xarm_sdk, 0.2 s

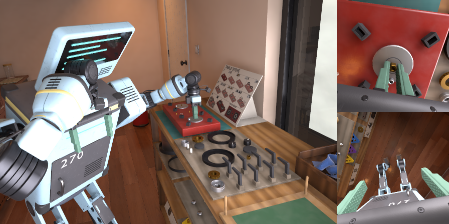R 292 -65 1150, 0 0 -100, 0 -100 0, 110. L 208 637 973, 1 -1 -100, 71 -71 1, 14. Base. Camera 929 -491 1479, -59 74 -33, 79 60 -8
right.set_servo_cartesian([291.6, -65.5, 1150.4, -180.0, 0.0, 0.0])
right.set_gripper_position(850)
left.set_servo_cartesian([208.1, 637.1, 972.8, 179.4, -0.2, 45.1])
left.set_gripper_position(107)
base.move(0.0, 0.0, 0.0)

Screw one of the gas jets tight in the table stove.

left.set_servo_cartesian([208.1, 637.1, 972.8, 179.4, -0.2, 45.0])
left.set_gripper_position(73)
